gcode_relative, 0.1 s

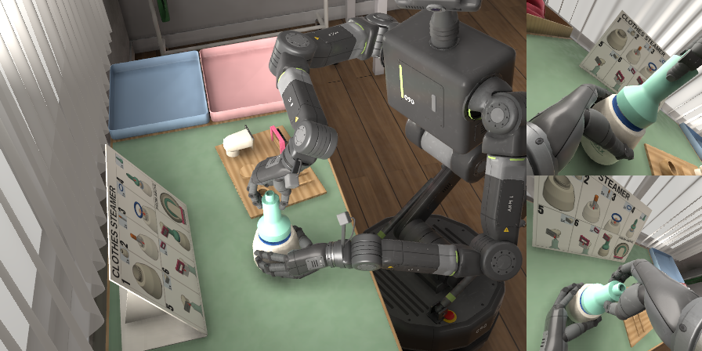R 577 26 192, 1 0 -100, 61 -79 0, 33, tips 15 23 124, 24 70 125, 7 71 125, -10 43 56, -22 42 51. L 582 34 60, 17 -95 -26, -99 -17 -1, 96, tips 16 18 120, 22 -98 126, 4 -101 126, -12 -103 122, -28 -98 106. Base. Camera 1044 879 1192, -34 -64 -68, -83 54 -9

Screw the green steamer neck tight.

T1 G91 G1 X0.0 Y-0.6 Z0.0 A-0.1 B0.4 C-4.1 S18.2
T1 M100 (thumb) -0.4 -3.2 1.2
T1 M100 (index) 0.4 2.0 0.8
T1 M100 (middle) 0.1 2.4 1.1
T2 G91 G1 X0.0 Y0.0 Z0.0 A0.0 B0.0 C0.0 S87.2
